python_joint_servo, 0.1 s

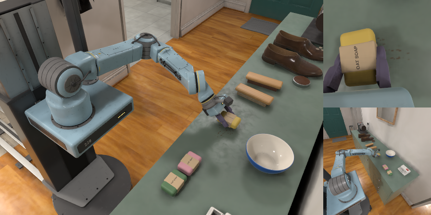R joints -90 97 -88 112 106 54 133, 557 313 853, 75 0 -66, 0 -100 1, 51. Torso joints 523. Base. Camera 750 -361 1555, -43 59 -69, 80 59 0
arm.servo_j([-1.570, 1.693, -1.527, 1.963, 1.857, 0.947, 2.325])
arm.gripper.move(0.051)
torso.move(0.523)
base.move(0.000, 0.000, 0.000)

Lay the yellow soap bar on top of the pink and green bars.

arm.servo_j([-1.568, 1.646, -1.556, 1.970, 1.802, 0.960, 2.318])
arm.gripper.move(0.042)
torso.move(0.520)
